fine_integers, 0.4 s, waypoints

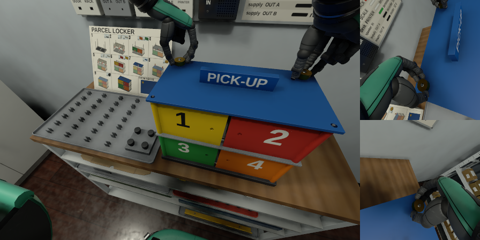R 516 -161 288, -1 0 -100, 67 -74 -1, 27, tips 16 25 124, 24 66 125, 6 67 125, -10 41 56, -22 42 51. L 520 134 289, 0 1 -100, -62 79 1, 27, tips 16 -25 124, 24 -67 125, 6 -68 125, -10 -43 56, -22 -42 51. Base. Head 15 40. Camera 143 24 477, 64 20 -74, 26 -96 -4
51592,-16084,28807,-29234,-11320,182,2709,1645,2451,12420,2406,6610,12494,569,6710,12506,-1022,4135,5611,-2207,4197,5078,51984,13446,28927,10259,-29681,-97,2743,1576,-2519,12390,2427,-6708,12509,577,-6815,12493,-1027,-4324,5611,-2207,-4154,5063,0,0,0,2688,6983

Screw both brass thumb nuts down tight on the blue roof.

51487,-16088,28849,-21424,-22781,57,4406,1526,1679,12421,2407,7561,12492,569,7643,12504,-1011,4045,6392,-2140,4017,5629,52017,13347,29089,21666,-22801,-28,4506,1526,-1686,12430,2380,-7695,12511,577,-7696,12494,-1016,-3927,6347,-2088,-3857,5735,-16,-1,-1,2684,6981
